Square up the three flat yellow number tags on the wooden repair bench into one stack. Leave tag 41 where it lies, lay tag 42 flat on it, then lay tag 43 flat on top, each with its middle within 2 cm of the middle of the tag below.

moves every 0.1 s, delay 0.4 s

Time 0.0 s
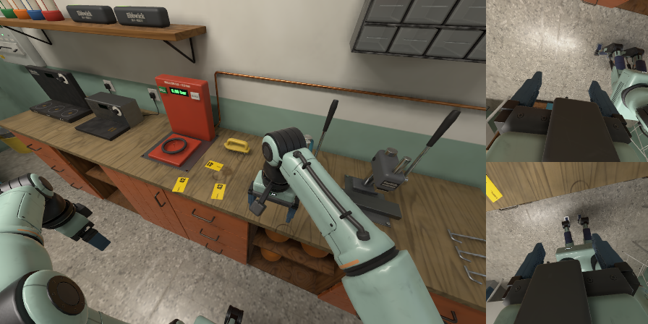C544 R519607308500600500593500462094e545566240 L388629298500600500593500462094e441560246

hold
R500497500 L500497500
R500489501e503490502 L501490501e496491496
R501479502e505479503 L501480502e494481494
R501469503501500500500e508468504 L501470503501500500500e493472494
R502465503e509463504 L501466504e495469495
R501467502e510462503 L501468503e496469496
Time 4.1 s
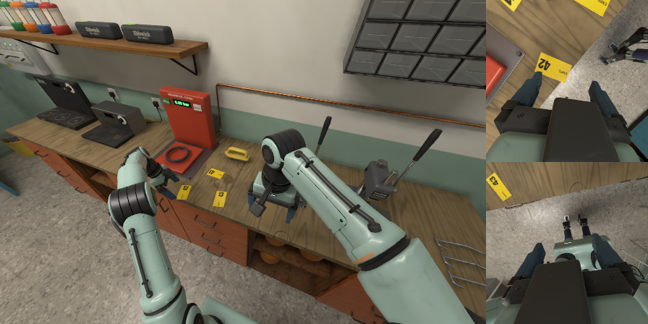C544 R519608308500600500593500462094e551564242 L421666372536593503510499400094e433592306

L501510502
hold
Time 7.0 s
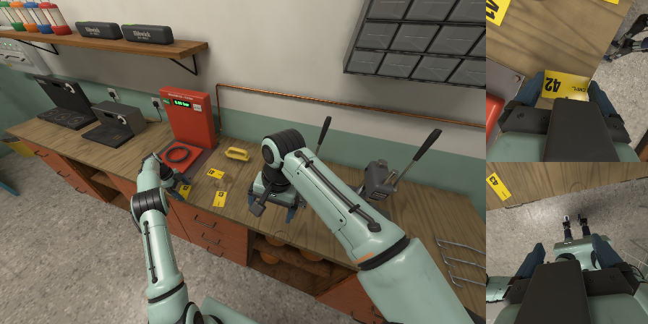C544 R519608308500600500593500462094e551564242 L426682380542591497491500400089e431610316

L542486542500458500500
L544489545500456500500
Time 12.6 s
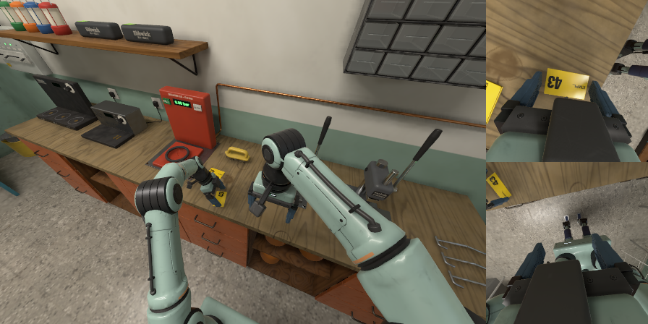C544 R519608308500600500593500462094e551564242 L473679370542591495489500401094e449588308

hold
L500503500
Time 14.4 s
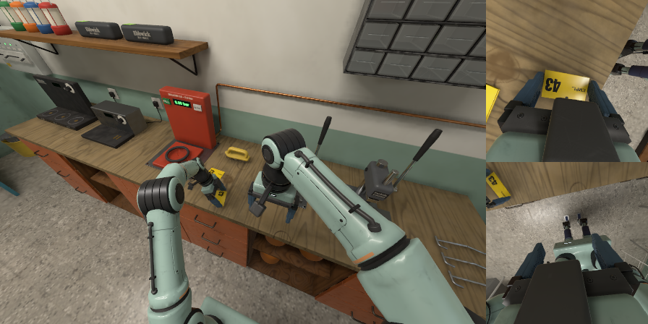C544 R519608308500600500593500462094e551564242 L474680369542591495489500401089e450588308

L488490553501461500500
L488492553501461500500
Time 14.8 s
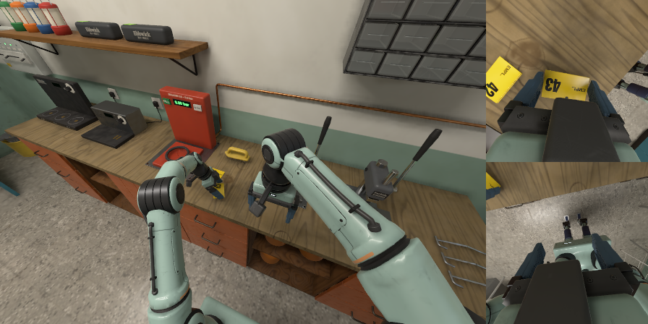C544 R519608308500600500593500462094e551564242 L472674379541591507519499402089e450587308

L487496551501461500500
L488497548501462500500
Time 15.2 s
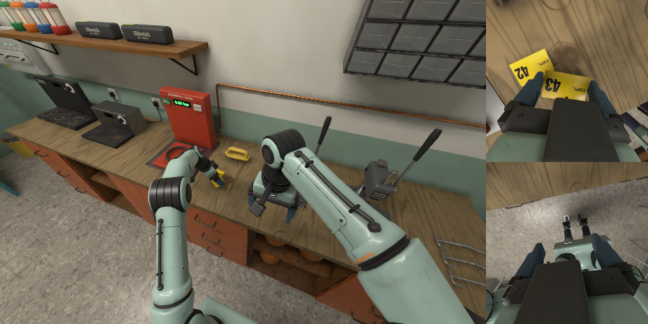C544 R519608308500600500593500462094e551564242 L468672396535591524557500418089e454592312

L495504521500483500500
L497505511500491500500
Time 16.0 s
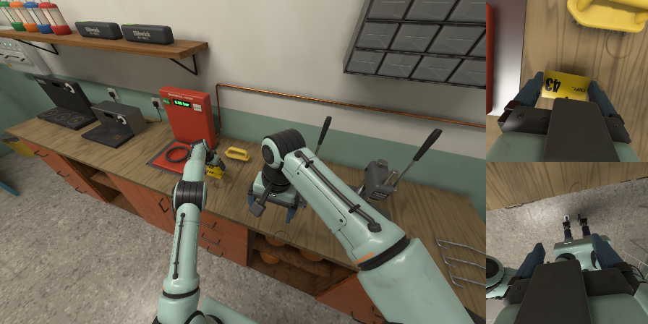C544 R519608308500600500593500462094e551564242 L463672416517591538592500460089e461605320

L499516498500499500500
L498522497
L499522498
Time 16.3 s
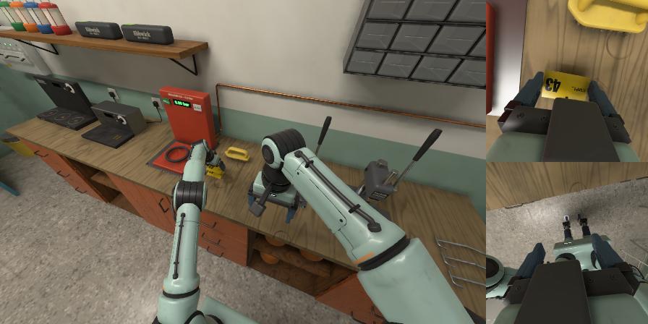C544 R519608308500600500593500462094e551564242 L463672416517591538592500461089e461605320

L499517499
L500511499
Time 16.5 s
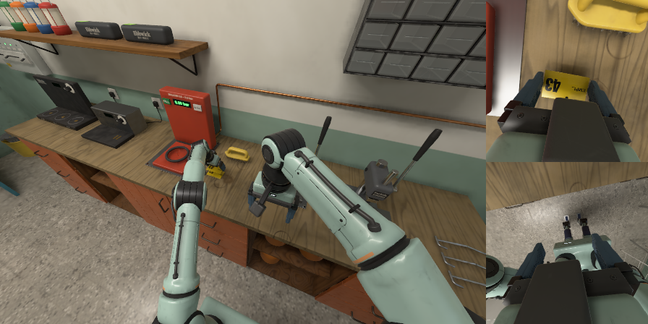C544 R519608308500600500593500462094e551564242 L463673416517591538592500461089e461605320

L500506500
L500503500500500500510
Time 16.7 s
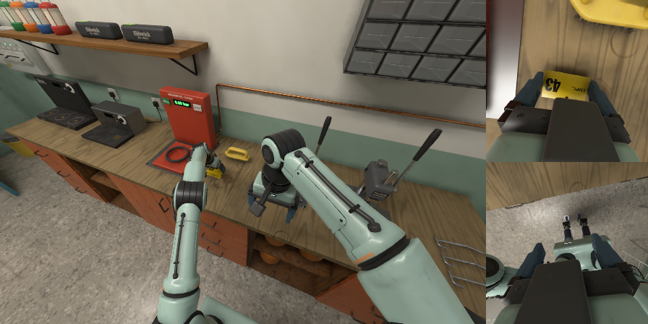C544 R519608308500600500593500462094e551564242 L463676415516591538592500461089e461606320

hold
hold
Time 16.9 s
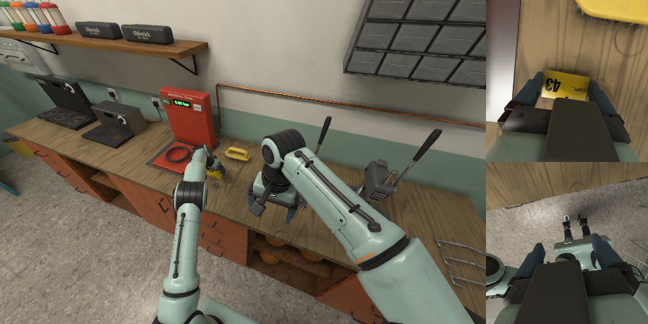C544 R519608308500600500593500462094e551564242 L463679415516591538592500461089e461606321

hold
L499495500
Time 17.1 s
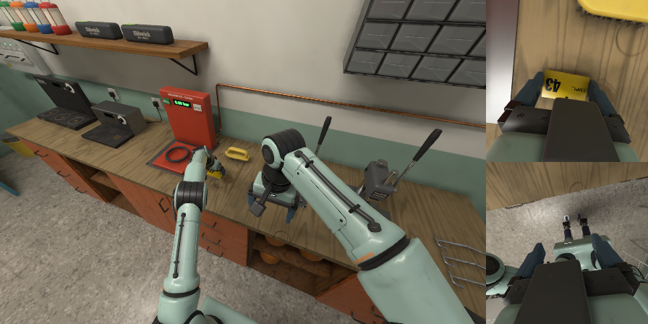C544 R519608308500600500593500462094e551564242 L463680415516591539592500461091e461607321

L499488499
L500475498e504489494
L500464496
L501453491
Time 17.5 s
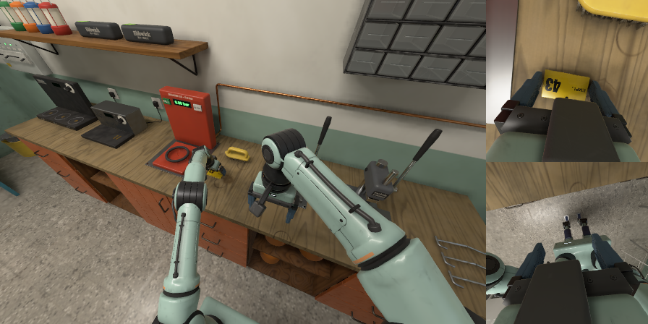C544 R519608308500600500593500462094e551564242 L463680415516591539592500461094e461607321

L500446487
L500447485
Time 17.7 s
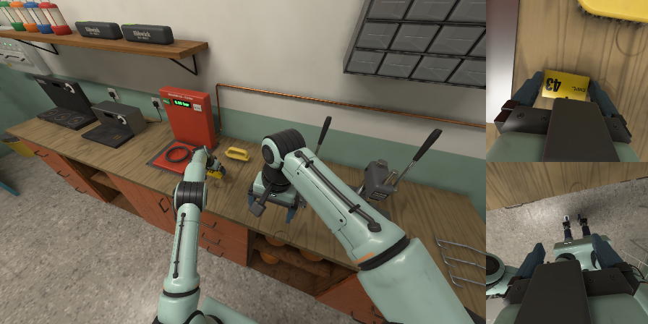C544 R519608308500600500593500462094e551564242 L462679415516591538592500461094e461605320

L500455485
L500469489
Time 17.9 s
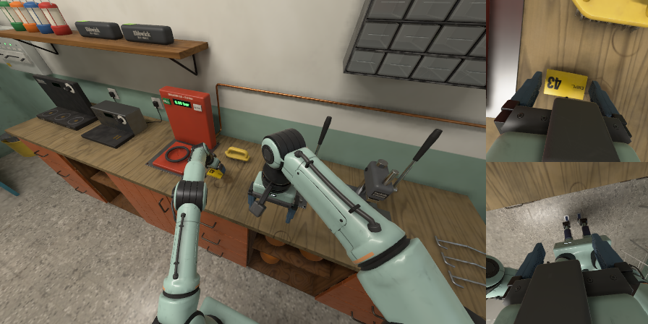C544 R519608308500600500593500462094e551564242 L462675415516591539592500461094e462604320

L500482493
hold
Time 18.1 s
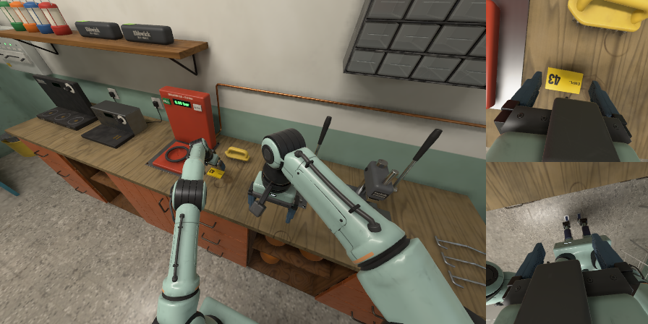C544 R519608308500600500593500462094e551564242 L462667413516591539592500461094e462600317

L500497499500500500500
hold
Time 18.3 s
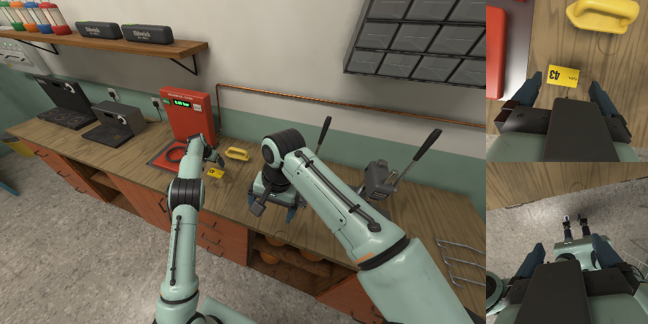C544 R519608308500600500593500462094e551564242 L462659411516591539592500461094e462595314

hold
hold
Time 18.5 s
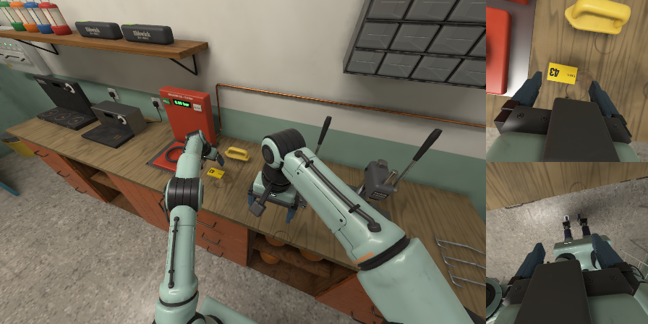C544 R519608308500600500593500462094e551564242 L462655409516591539592500462094e462592313

hold
hold
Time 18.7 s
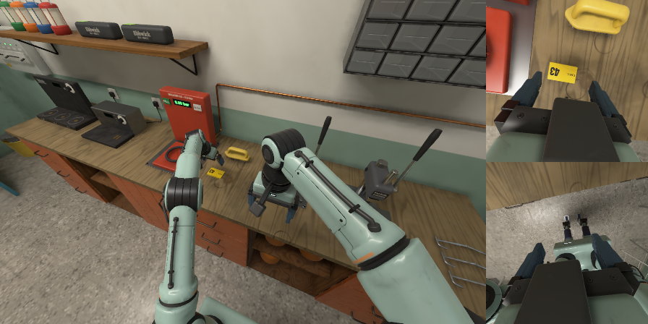C544 R519608308500600500593500462094e551564242 L462654409516591539592500461094e462592312

hold
hold
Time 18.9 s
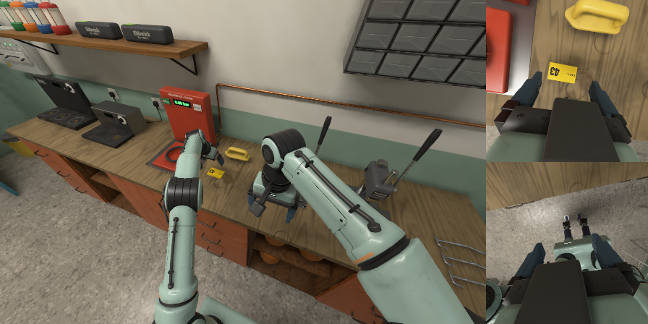C544 R519608308500600500593500462094e551564242 L462654409516591539592500462094e462592312

hold
hold
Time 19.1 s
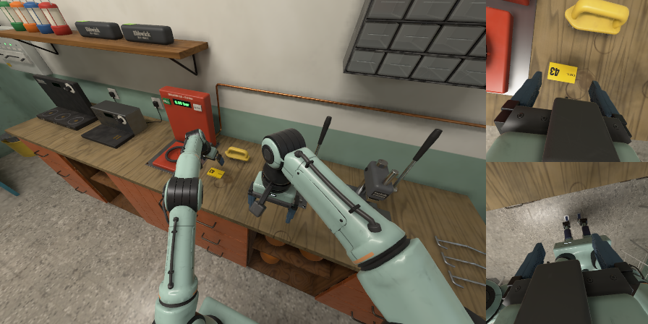C544 R519608308500600500593500462094e551564242 L462654409516591539592500462094e462592312

hold
hold
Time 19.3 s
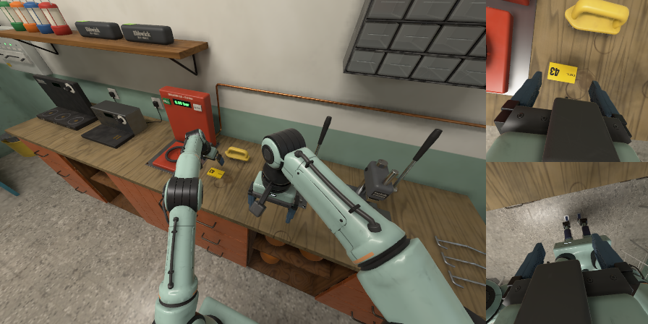C544 R519608308500600500593500462094e551564242 L462654409516591539592500462094e462592312

hold
hold
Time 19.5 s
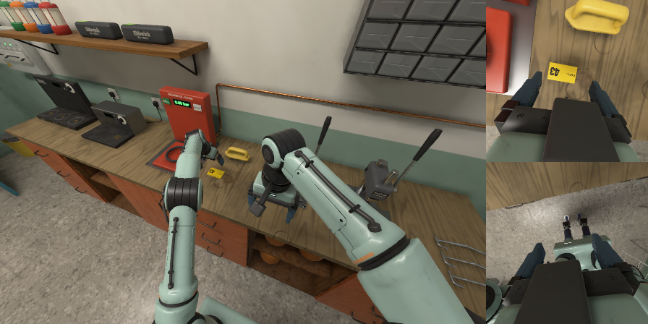C544 R519608308500600500593500462094e551564242 L462654409516591539592500462094e462592312

done
